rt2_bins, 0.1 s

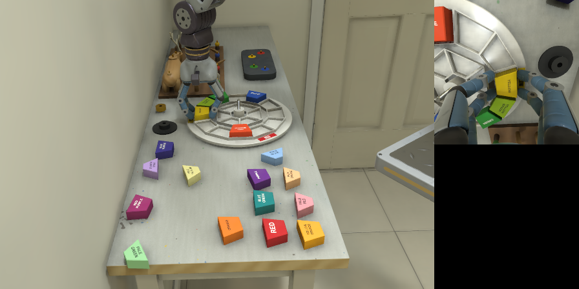R 862 187 35, 0 0 -100, 59 81 0, 37, tips 19 -27 146, 18 26 146, -18 27 146, -18 -26 146. Base. Camera 14 685 550, 71 -45 -54, -56 -83 -5

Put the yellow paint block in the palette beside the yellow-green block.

0 128 128 128 128 128 128 164 128 126 128 128 130 128 128 130 128 128 126 128 128 128 128
